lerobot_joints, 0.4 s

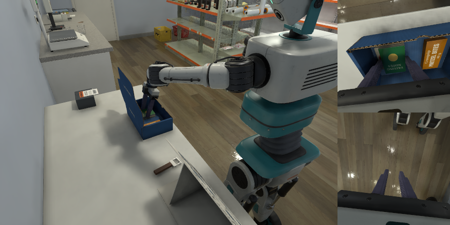R joints 83 42 -89 112 -96 89 -109, 410 -159 930, -1 -1 -100, 1 100 -1, 34. L joints 76 37 -98 57 72 -77 118, 566 412 814, -1 31 -95, -100 -4 0, 73. Torso joints 409. Base. Camera -416 687 1522, 75 -33 -58, -41 -91 -1
{"right_j1.pos": 82.6, "right_j2.pos": 41.7, "right_j3.pos": -89.5, "right_j4.pos": 111.8, "right_j5.pos": -96.3, "right_j6.pos": 88.5, "right_j7.pos": -109.4, "right_grip.pos": 26, "left_j1.pos": 75.6, "left_j2.pos": 37.4, "left_j3.pos": -98.4, "left_j4.pos": 57.4, "left_j5.pos": 72.4, "left_j6.pos": -77.2, "left_j7.pos": 118.3, "left_grip.pos": 57, "t1.pos": 408.5, "forward.pos": 0.0, "left.pos": 0.0, "turn_left.pos": 0.0}

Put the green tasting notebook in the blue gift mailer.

{"right_j1.pos": 82.6, "right_j2.pos": 41.6, "right_j3.pos": -89.5, "right_j4.pos": 111.6, "right_j5.pos": -96.3, "right_j6.pos": 88.5, "right_j7.pos": -109.5, "right_grip.pos": 26, "left_j1.pos": 75.1, "left_j2.pos": 37.1, "left_j3.pos": -98.2, "left_j4.pos": 56.7, "left_j5.pos": 72.3, "left_j6.pos": -76.8, "left_j7.pos": 118.1, "left_grip.pos": 53, "t1.pos": 408.6, "forward.pos": 0.3, "left.pos": 0.0, "turn_left.pos": 0.0}
